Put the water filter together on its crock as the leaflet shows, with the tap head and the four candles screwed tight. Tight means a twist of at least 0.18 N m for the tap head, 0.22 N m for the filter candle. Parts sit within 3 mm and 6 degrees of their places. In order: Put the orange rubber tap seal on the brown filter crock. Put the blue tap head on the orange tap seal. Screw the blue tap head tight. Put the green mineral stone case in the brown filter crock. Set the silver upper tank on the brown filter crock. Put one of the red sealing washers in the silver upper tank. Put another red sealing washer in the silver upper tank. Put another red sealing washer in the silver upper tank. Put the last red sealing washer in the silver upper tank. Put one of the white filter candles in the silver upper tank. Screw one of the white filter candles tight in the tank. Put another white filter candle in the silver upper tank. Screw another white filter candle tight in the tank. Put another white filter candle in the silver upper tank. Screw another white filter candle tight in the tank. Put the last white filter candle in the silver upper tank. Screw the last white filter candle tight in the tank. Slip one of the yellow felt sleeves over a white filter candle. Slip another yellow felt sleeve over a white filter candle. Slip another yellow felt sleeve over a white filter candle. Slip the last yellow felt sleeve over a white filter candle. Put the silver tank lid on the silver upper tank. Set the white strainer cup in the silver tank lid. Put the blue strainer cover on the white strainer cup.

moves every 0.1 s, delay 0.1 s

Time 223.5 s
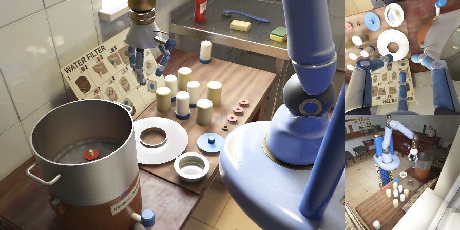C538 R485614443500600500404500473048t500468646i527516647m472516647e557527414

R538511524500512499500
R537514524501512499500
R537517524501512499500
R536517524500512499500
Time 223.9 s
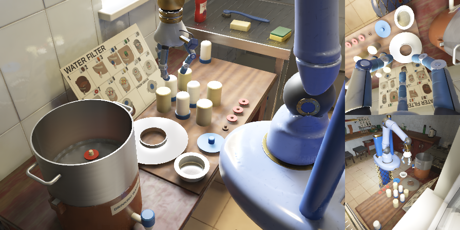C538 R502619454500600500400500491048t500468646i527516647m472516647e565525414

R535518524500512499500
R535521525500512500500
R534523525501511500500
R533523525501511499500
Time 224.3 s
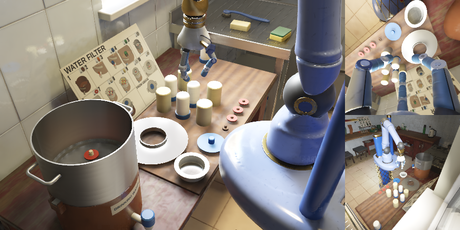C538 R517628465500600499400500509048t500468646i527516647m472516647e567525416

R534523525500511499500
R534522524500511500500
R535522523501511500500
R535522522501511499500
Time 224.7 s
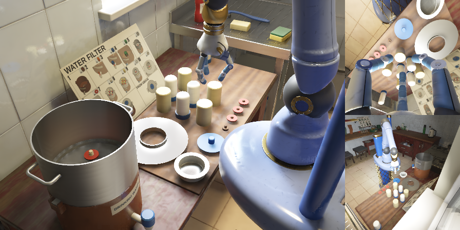C538 R532638476500600499403500526048t500468646i527516647m472516647e564526421

R534523522501511499500e487507519
R530523522501511500500
R526525520501510500500
R523528516500508500500
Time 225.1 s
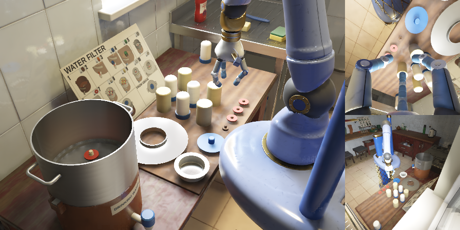C538 R546648486500600500409500542048t500468646i527516647m472516647e559529430

R517530511500505500500
R513531508501504500500
R508531505
R504530502
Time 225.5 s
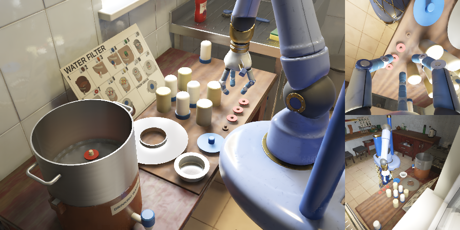C538 R555662492500600499413500550048t500468646i527516647m472516647e555535443

R501529500
R501530499
R501530499
R500529500
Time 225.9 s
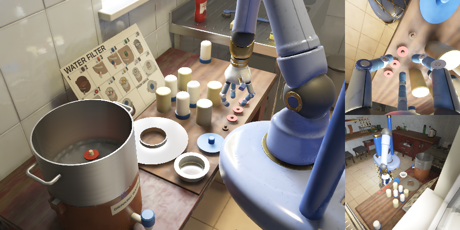C538 R556675492500600500414500550048t500468646i527516647m472516647e553542453

R500526500
R500522500
R500517500
R499511500
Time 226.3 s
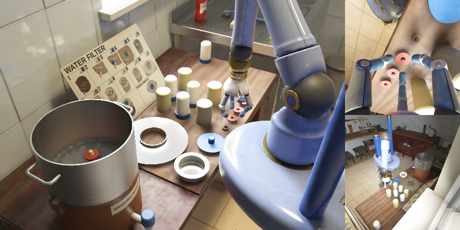C538 R556687492500600500414500550048t500468646i527516647m472516647e553549462

R499508500
R499505501
R500503500
hold
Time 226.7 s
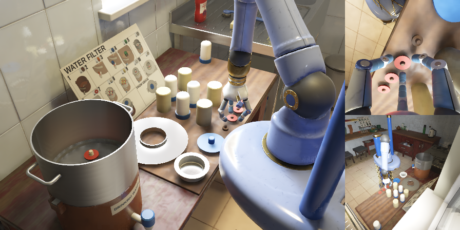C538 R555691492500600500414500550048t500468646i527516647m472516647e554552465

hold
hold
R500500500
R500501500
hold
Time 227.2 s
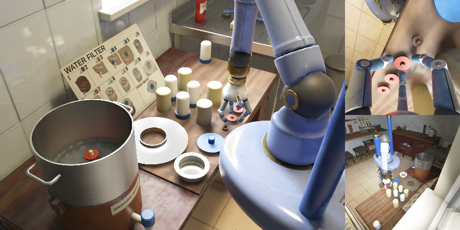C538 R555692492500600500414500550048t500468646i527516647m472516647e554552466

R500501500
hold
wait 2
Rt500505500i496497500m505497500
hold
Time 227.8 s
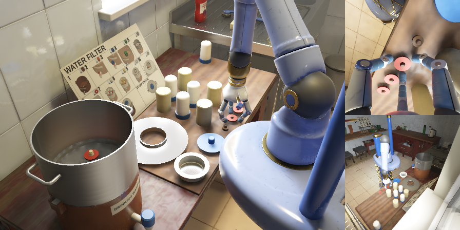C538 R555692492500600500414500550048t500468646i527516647m472516647e554553466

Ri495497500m505497500
Rt500505500i495498500m505497500
Ri495498500m505497500
Rt500501500i499500499m502499499
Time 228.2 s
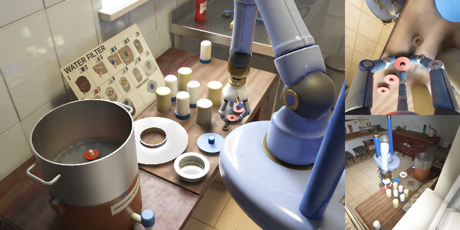C538 R555692492500600500414500550036t500474647i523513647m477513647e554553466

Rt500503498i495497497m506497497
Rt500506497i491494496m510494495
Rt500509496i488493495m512493494
Rt500508497m511493495
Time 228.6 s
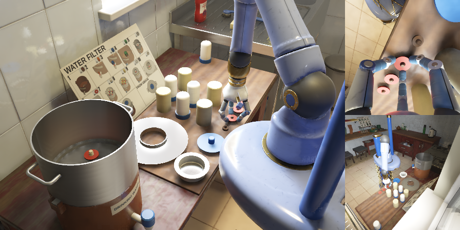C538 R555692492500600500414500550034t500475646i522512646m479512647e554553466

hold
Rm511494496
hold
hold
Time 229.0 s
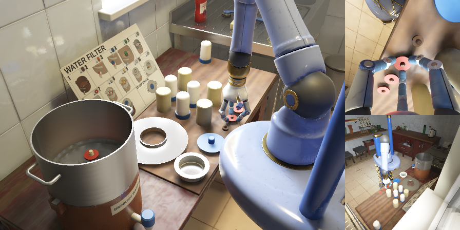C538 R555692492500600500414500550032t500475646i521511646m479512646e554553466

R501499500
R501497500
R500493500t500507498i490495496m510495496
R499490500t500504499i494498498m507497498
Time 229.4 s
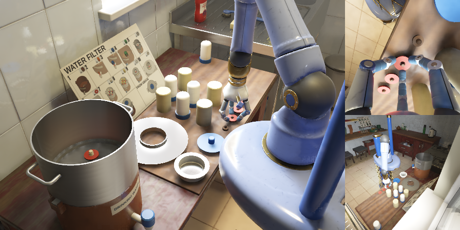C538 R556691492500600500414500550032t500475646i521511646m479512646e554552466

R499487499
R500483499
R499474500
R499464501e492480471
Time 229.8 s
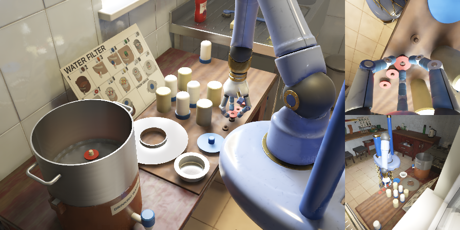C538 R555686492500600500414500550033t500475646i521512646m479512647e554548461

R498458500500500499500e494478466
R496455499i494497498m507497497
R495455496
R492456493499499499500
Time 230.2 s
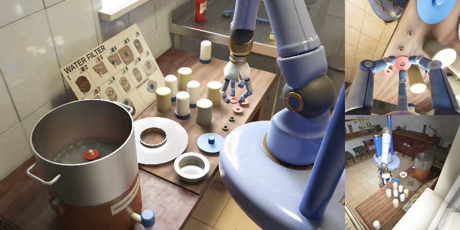C538 R554668492500600501414500550033t500475646i521512646m479512647e553538447

R485460488499496499500
R478464484499495500500t500503499i495497498m505497498
R472469478499495500500t500504499i495497498m504497498
R469473475500494499500t500501502i500500503m499500503
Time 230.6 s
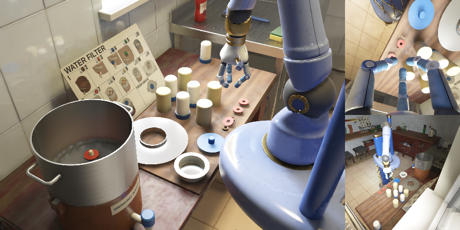C538 R548650487500600500411500547020t500479645i515509644m486509644e558530431

R468476474500494500500t500500502i501501503m498501503
R469478475499494500500t500501502i500500503m499500503
R467477475499493500500t500504501i497498501m503498501
R465476475499493500500t500505500i496497500m504498500
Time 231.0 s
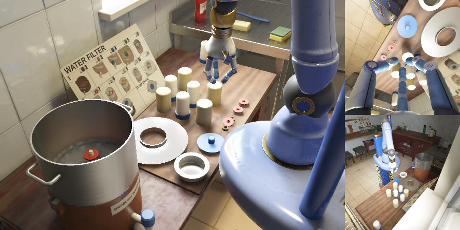C538 R535639476501600501408500539019t500481646i514508647m486509646e565526420

R466477475499494500500t500505500i495497500m505497500
R467478476499494500500t500505500i495497500m505497500
R467478475499494501500t500505500i495497500m505497500
R468478474499494501500t500505500i494497500m505497500
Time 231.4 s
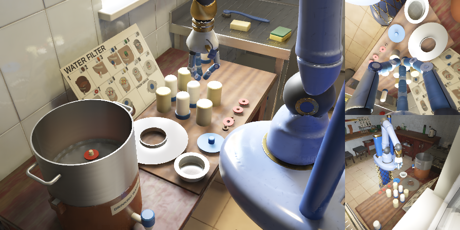C538 R520629465501600501404501529007t500487647i510505647m490506647e568525415

R468479472499494500500t500505500m505497500
R467482470500494500500t500505500i496498499
R465484471500493500500t500504498i494497497m505497497
R464485473499493501500t500507496i490494494m510494494
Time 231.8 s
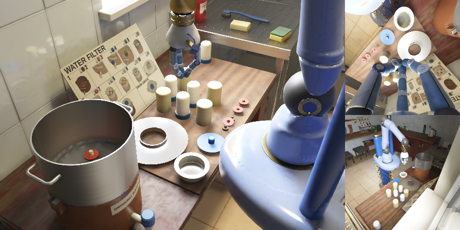C538 R506620452501600501402501520000t500492648i507504648m493504648e568524413

R465488474499494501500t500510495i487493492m513493492
R466491474499494500500t500511495i486492491m514492491
R464493472499493500500i486492491
R463496470500493501500
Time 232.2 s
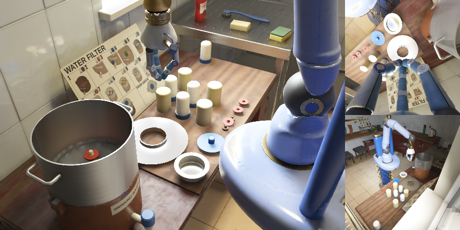C538 R491614440501600500401501511000t500493647i506503648m494503648e561526412

R463497470500494501500
R463497471500494501500
R462497473499493501500e471510493
R461498472499493501500
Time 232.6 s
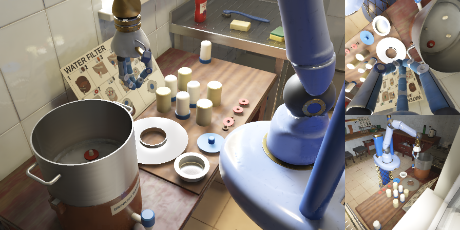C538 R474612427501600501400501501000t500493647i506503648m494503648e550529411

R462499470500493501500
R464500471500494501500
R464499471500494501500
R463498470500493500500
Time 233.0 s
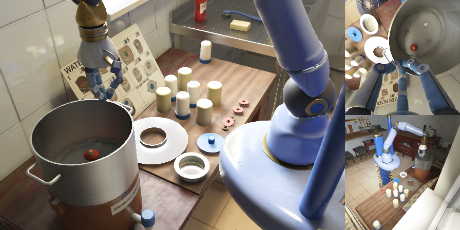C538 R458612414501600501400501491000t500493647i506503648m494503648e537535407

R464498471500493500500
R465500471499494501500
R467505474499495501500
R472512479500495501500
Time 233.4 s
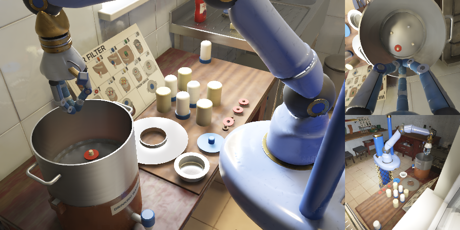C538 R442611401502600501402502481000t500493647i506503648m494503648e522545403

R483521488
R495526496
R500528500
R500528500
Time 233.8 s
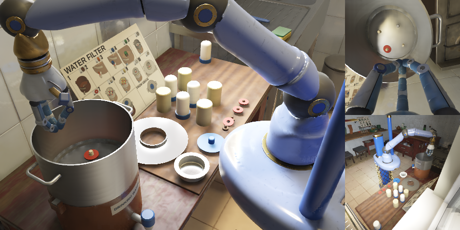C538 R434620395501600501403502476000t500493647i506503648m494503648e514553401

R499529500
R500530501
R501530501
R501528500
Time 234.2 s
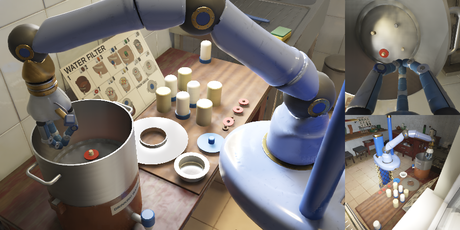C538 R434633395501600501403501476000t500493647i506503648m494503648e513555401

R500528501
R499528502
R500524501
R501519500
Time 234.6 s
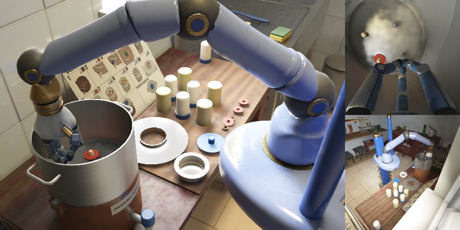C538 R434645395501600501403501476000t500493647i506503648m494503648e510558401

R501514499
R500509500
R500506500
R501503500
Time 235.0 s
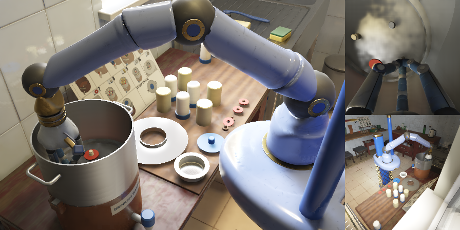C538 R434652395501600501403501476000t500493647i506503648m494503648e509560401

R501502499
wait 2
R500500500
R500497500
R501491500
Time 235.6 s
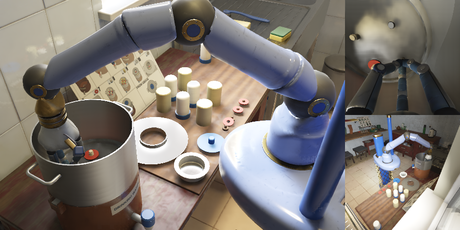C538 R434653395501600501403501476000t500493647i506503648m494503648e509560400

R501484500
R499472499
R497462499
R499456499
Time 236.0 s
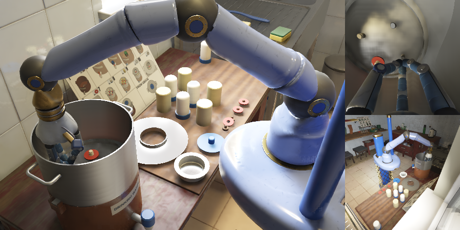C538 R434645395501600501403501476000t500493647i506503648m494503648e511558401

R501453500
R501453500
R502454501
R511462508500501500500
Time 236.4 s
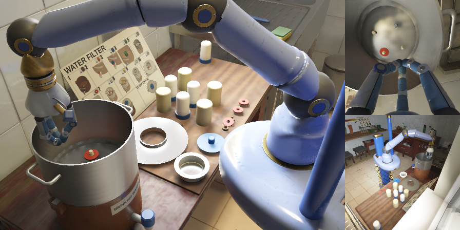C538 R434625394500600501403500476000t500493647i506503648m494503648e514554401

R521472517500503500500
R530486525500505499500e527474506
R535498529500506499500
R536503530500506499500
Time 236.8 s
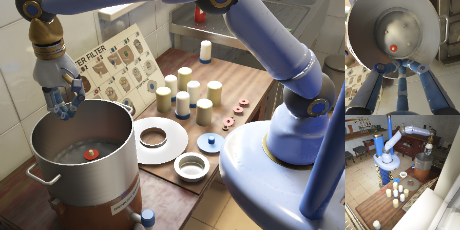C538 R442613401500600501402500480000t500493647i506503648m494503648e523545403

R537502531500506499500
R538502530500506500500
R538503529500506500500
R538502530500506499500
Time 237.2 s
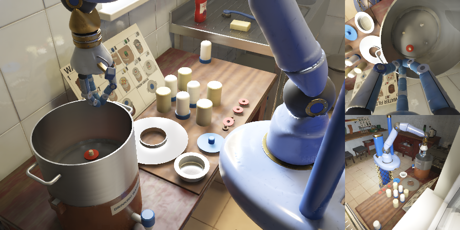C538 R458615414500600500401500489000t500493647i506503648m494503648e537534408

R539502531500506499500
R539501530500506499500
R539500528500506499500
R538502527501505499500
